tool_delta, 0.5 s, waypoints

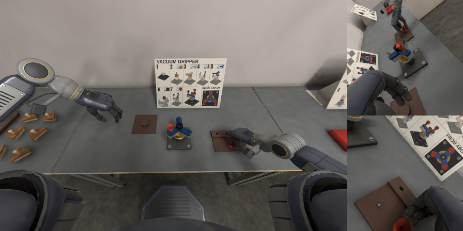R 299 555 249, -1 100 -1, -37 0 93, 12, tips 15 27 125, 15 65 126, 6 44 74, -10 40 66, -22 39 60. L -262 388 283, 0 100 0, -100 0 -9, 35, tips 16 -22 125, 24 -72 126, 7 -72 125, -10 -40 66, -21 -39 60. Base. Head 0 52. Camera 590, 0 79 61, 100 0 0

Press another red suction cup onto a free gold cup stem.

R500499498500500500488t502519494i503480493m500500495r500500495l502501495 L500500500500500500501t500500500i500501500m500500500r500500499l500500500 B500500500
